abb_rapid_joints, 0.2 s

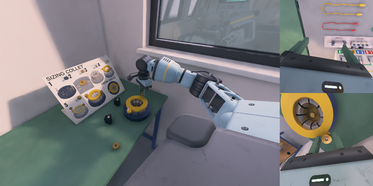R joints 87 59 -57 78 75 -96 120, 539 -474 98, 0 0 -100, 97 -26 0, 40. L joints 16 114 10 86 114 -93 0, 408 581 306, 0 0 -100, 0 100 0, 110. Torso joints 437. Base. Head -45 38. Camera 158 -61 541, 56 -56 -62, -71 -71 0
T_ROB_R: MoveAbsJ [86.6,58.9,-57.3,78.4,74.8,-96.3,119.7], vmax, fine, tool0;
T_ROB_R: g_MoveTo 40.3;
T_ROB_L: MoveAbsJ [15.9,113.9,9.5,86.1,113.5,-93.0,0.3], vmax, fine, tool0;
T_ROB_L: g_MoveTo 110.0;
Set_torso [437.0];
Set_base [0.0,0.0,0.0];
Set_head [-45.0,38.0];

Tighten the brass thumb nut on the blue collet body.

T_ROB_R: MoveAbsJ [87.0,58.9,-57.9,78.2,75.1,-96.0,92.7], vmax, fine, tool0;
